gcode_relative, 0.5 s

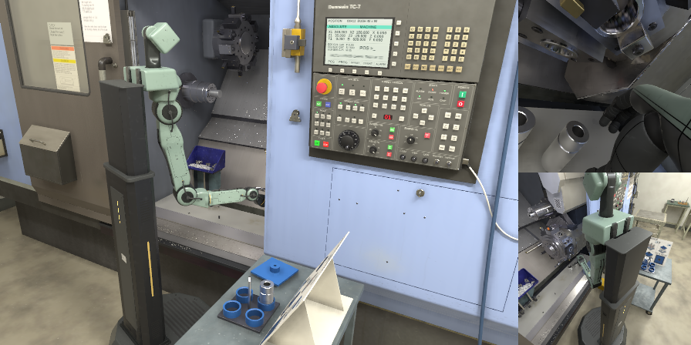R 637 -199 726, 30 -16 -94, 83 -44 34, 67, tips 19 13 148, 31 99 150, 8 99 150, -13 49 79. Base. Camera -758 -1524 1688, 63 70 -34, 74 -67 2

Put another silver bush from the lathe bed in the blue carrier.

G91 G1 X33.3 Y21.7 Z-39.6 A-0.1 B-0.4 C-3.2 S79.3
M100 (thumb) 0.0 -3.0 0.0
M100 (index) 0.0 4.0 0.0
M100 (middle) 0.0 4.0 0.0
